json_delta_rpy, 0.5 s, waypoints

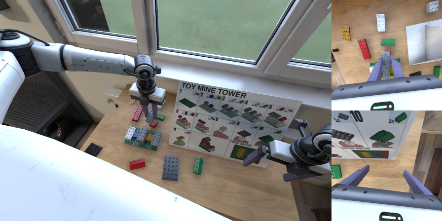R 398 -271 67, 0 0 -100, 0 -100 0, 128. L 449 228 91, 1 1 -100, 9 -100 -1, 31. Base. Head 22 52. Camera 139 28 592, 57 23 -79, 38 -93 0

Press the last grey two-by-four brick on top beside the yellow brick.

{"right": {"position": {"x": 0.0, "y": 0.3, "z": 0.3}}, "left": {"position": {"x": -72.3, "y": -51.1, "z": -29.1}, "rotation": {"roll": -0.2, "pitch": 0.8, "yaw": 1.7}, "grip": 0.14}, "base": {"forward": 0.1, "left": -0.1, "turn_left": 0.0}}
